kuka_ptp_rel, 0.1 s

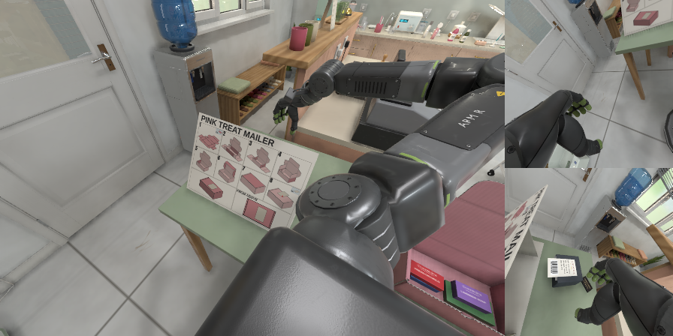R joints 57 122 -69 112 91 -40 20, 279 -600 229, 0 0 -100, 93 -37 1, 63, tips 15 8 125, 21 86 126, 4 86 125, -12 87 122, -28 89 109. L joints 23 63 -21 135 63 -74 17, 358 225 162, 0 0 -100, -82 57 0, 61, tips 15 -9 124, 21 -85 126, 4 -85 126, -13 -85 121, -28 -88 109. Torso joints 319. Base. Head -54 46. Camera 47 -66 610, 39 -57 -73, -81 -58 2

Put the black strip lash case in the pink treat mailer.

R: PTP_REL {A1 -1.22, A2 -2.88, A3 -0.67, A4 -2.93, A5 -4.00, A6 0.79, A7 4.91}
L: GRIP(61.1)
